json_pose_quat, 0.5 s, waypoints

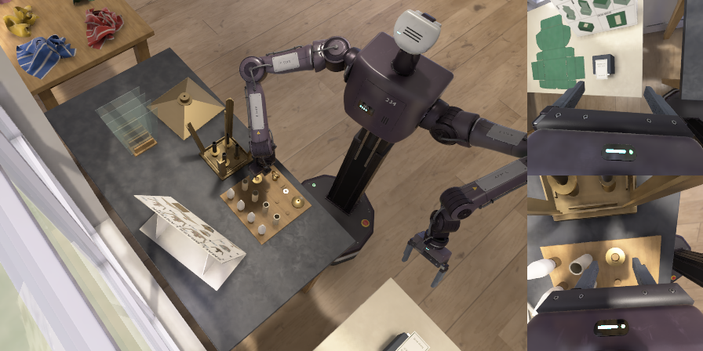R 373 -294 68, -4 -17 -98, -98 18 0, 62. L 450 425 397, 41 22 -88, -27 -90 -35, 110. Base. Camera 1126 221 1725, -40 -26 -88, -64 77 7
{"right": {"position": [0.373, -0.294, 0.068], "rotation": [0.068, 0.637, -0.766, 0.054], "gripper": 0.062}, "left": {"position": [0.450, 0.425, 0.397], "rotation": [0.149, -0.956, 0.169, -0.191], "gripper": 0.110}, "base": [0.000, 0.000, 0.000]}

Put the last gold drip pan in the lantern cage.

{"right": {"position": [0.373, -0.296, 0.020], "rotation": [0.067, 0.638, -0.766, 0.055]}}
